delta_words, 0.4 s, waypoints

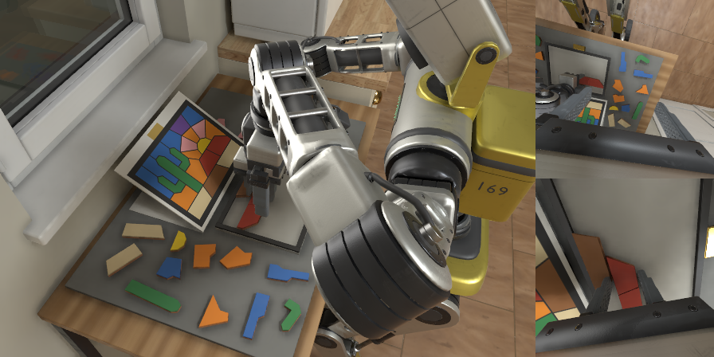R -14 794 657, 0 100 0, 94 0 -33, 46. L 14 509 447, 0 100 0, -33 0 -94, 110. Base. Camera 839, 0 75 66, 100 0 0

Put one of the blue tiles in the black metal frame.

R right 10 up 28 away 15 tipaway 0 B499500500
